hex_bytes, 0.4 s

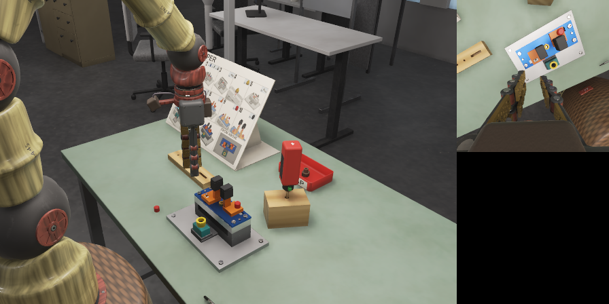R -87 556 882, 0 100 -2, 20 -2 -98, 29. Camera 735, 0 51 86, 100 0 0

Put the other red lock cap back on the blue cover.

50B59EA92806812240C72
